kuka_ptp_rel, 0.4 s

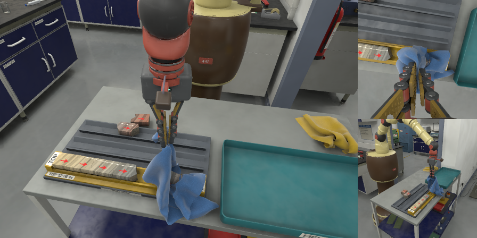R joints 5 41 29 58 0 52 165, 757 -65 205, 0 0 -100, -17 99 0, 3. Torso joints 351. Base. Camera 1110 5 583, -74 -9 -67, -15 99 3

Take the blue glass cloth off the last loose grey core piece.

PTP_REL {A1 -0.11, A2 1.61, A3 0.48, A4 -0.53, A5 0.00, A6 -1.56, A7 0.11}
GRIP(0.0)
